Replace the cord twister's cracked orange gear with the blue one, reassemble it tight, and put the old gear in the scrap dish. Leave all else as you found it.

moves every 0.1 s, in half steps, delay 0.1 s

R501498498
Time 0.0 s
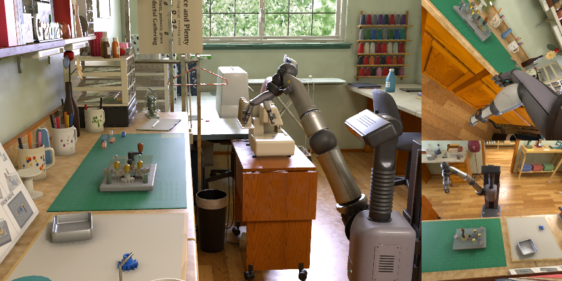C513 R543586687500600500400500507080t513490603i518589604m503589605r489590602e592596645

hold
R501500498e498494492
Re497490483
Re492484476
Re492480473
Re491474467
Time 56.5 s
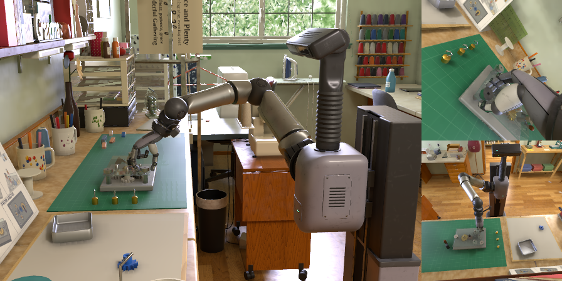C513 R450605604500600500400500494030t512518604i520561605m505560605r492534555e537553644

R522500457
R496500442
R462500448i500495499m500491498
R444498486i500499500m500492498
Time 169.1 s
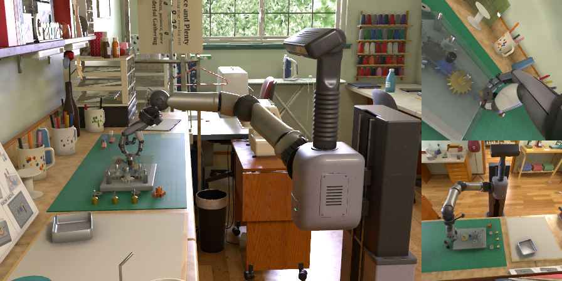C513 R432606650500600500400500494024t512521605i520557605m505558605r492534555e530568653

Ri499500500
Rt501503499i500499500m499500500
Rt501514496i499495498m500497498r500500499
Rt502522493i499490497m500493497r500500497
R501498498500522500500t503524492i499489497m500490496
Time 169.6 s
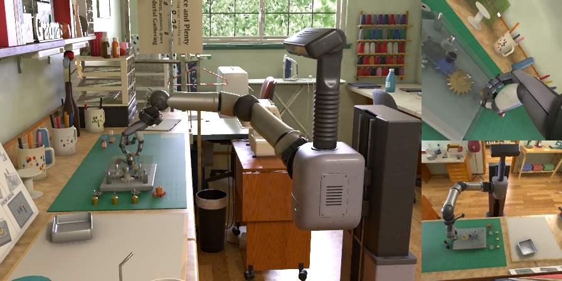C513 R432606650500600500400500494020t512523604i520556605m505556605r492534555e530568653

R499498497501564498500i499488497e503472485
R501498496501600498500t503523492r500500498
R499496497502622501500r500500498
R501496498502622501500t508525490i497489496m499489495r500500498
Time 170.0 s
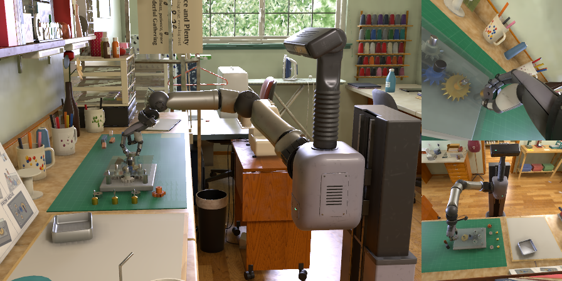C513 R432606650501600500404501529018t507525604i521554605m506556605r492534552e530564651

R502496501502612501500t512525491m499488495r500500498
R502496501502586501500t515525491r500500498e461482440
R503496502501552503500m499487495r500501498
Rt518525490i498491497r500501498
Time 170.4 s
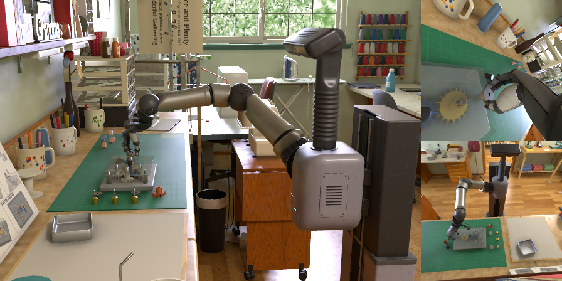C513 R432606650501600500436500577017t503525603i520553604m506556605r492534549e524557639

hold
R504496498500504500500t519526490i497490497m499489495r500501499
R499496494i497488496m500493497
Rt514525490i497486495m500496498r500501499
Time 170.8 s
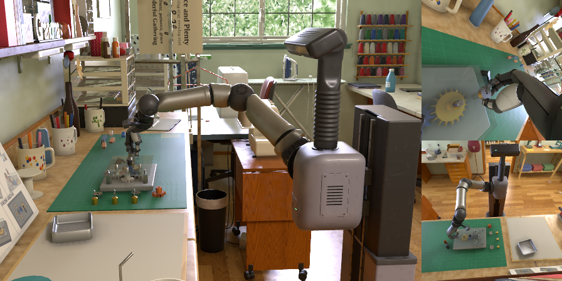C513 R433606651500600500442500581014t509526604i520555605m505550603r492535547e523557638

R498500496
hold
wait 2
Rt513521492i498488496m500497499
Rt506509498i499495499m500499500
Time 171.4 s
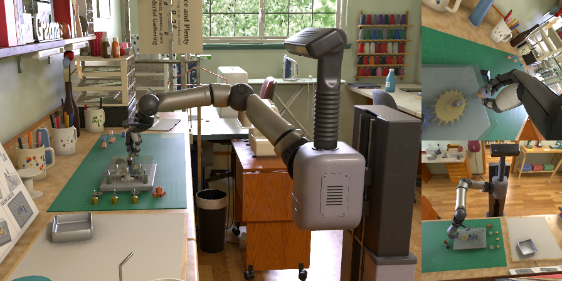C513 R433606651500600500442500582014t509526604i520555605m505550603r492536547e523557638

Rt500499500i500501500m500501500
Rt500498500i500502500m500502500
Rt500498500i500503500m500503500
Rt501497500i500504500m500504500
Rt504489500i500510500m500512501r500499503
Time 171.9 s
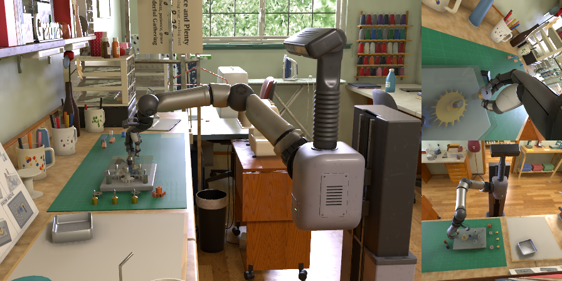C513 R433606651500600500442500582020t507523604i520558605m505552603r492536547e523557638

Rt506486500i500508500m500512502r500498505
Rt505490500m500510502r500498507
Rt502497500m500505501
Rr500500504
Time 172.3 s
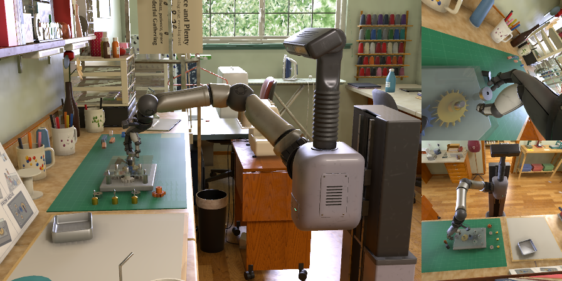C513 R433606650500600500442500581042t513510604i520566605m505565605r492534552e523557638

hold
R501496498m500501500
R501478496500496500500
R497454491500492500500
R490448462500482500500
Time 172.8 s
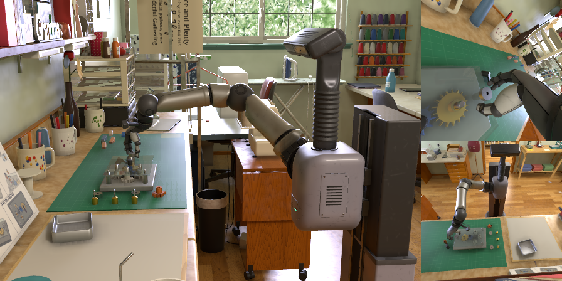C513 R433605650500600500442500581042t513511604i520567605m505566605r492534555e523557638

R480458429500470500500
R474478398500460500500
R471490382502456501500e483496474
R470496376500454500500
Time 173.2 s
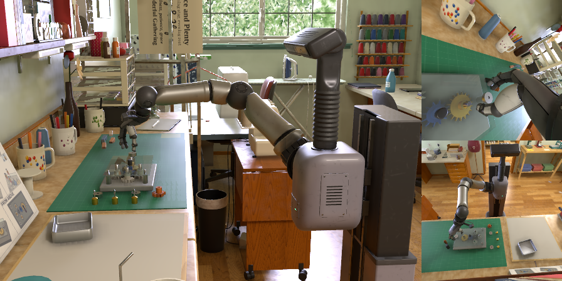C513 R430598641500600500431500572042t513511604i520567605m505567605r492534555e522555635

R471498375500454500500
R471498375500454500500
R471500372500454500500
R471498372500454500500
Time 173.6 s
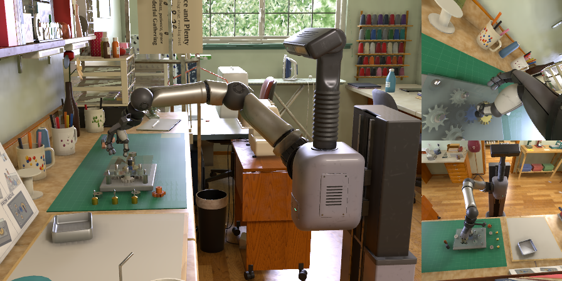C513 R425598621500600500414500552042t513511604i520567605m505567605r492534555e518554629

R469498373500454500500e465516455
R472500377499454502500e464522457
R473506383499454502500
R477524398499456502500
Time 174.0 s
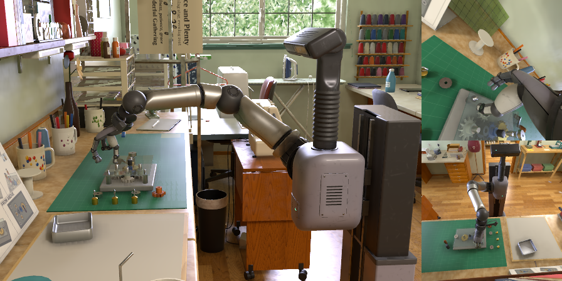C513 R420598600501600501404500527042t513511604i520567605m505567605r492534555e513556621

R482542416500456500500
R489554444500462500500
R494556469500468500500
R499540487499480502500
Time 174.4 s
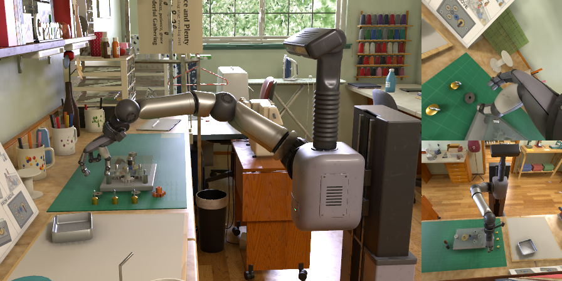C513 R416604585500600501400500502042t513511604i520567605m505567605r492534555e508561616

hold
R502506497
hold
hold
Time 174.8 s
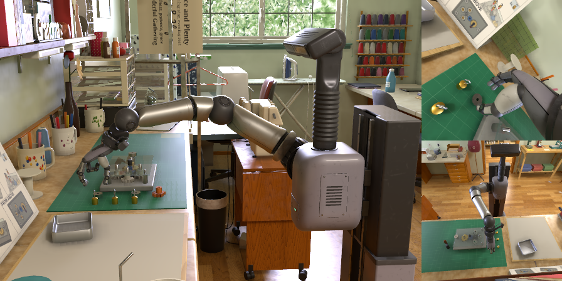C513 R416609584500600500400500494042t513511604i520567605m505567605r492534555e507563618

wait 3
R503498499
hold
hold
R508518503
R511536505
R511548505498500499500
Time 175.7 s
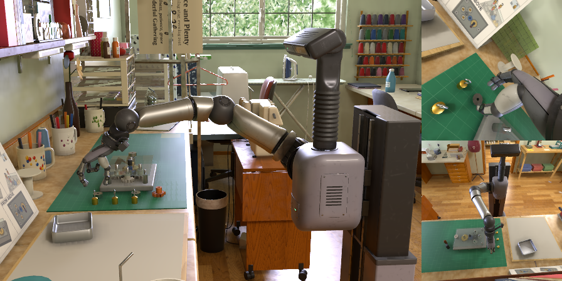C513 R416610584500600500400500494042t513511604i520567605m505567605r492534555e507563618

R508546503
R504532498
hold
hold
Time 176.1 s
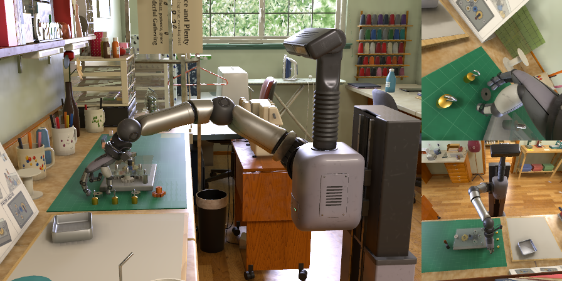C513 R417618585500600499400500494042t513511604i520567605m505567605r492534555e507565620

hold
hold
Rt500505500i500495500m500495500
hold
Rt500505500i500495500m500495500
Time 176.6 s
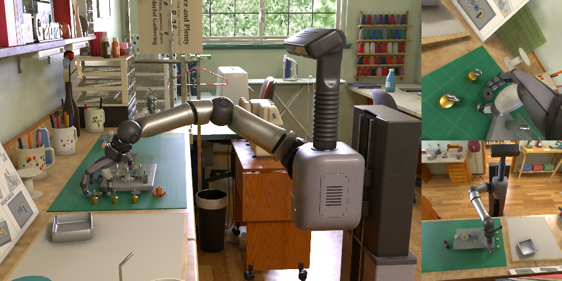C513 R417619585500600499400500494038t513513604i520564605m505564605r492534555e507565620

Rt500504500i500495500m500495500
Rt500504500i500495500m500495500
Ri500495500m500495500
Rt500504500i500495500m500495500
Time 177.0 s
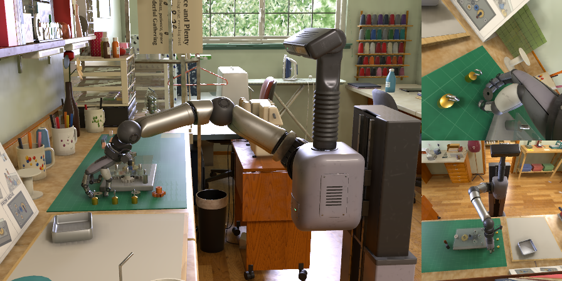C513 R417618585500600499400500494027t513518604i520558605m505558605r492534555e507565620

Ri500495500m500495500
R503498499t500504500i500495500m500495500
Ri500498499m500499499
Rt501509498i499497498m500497498r500500498
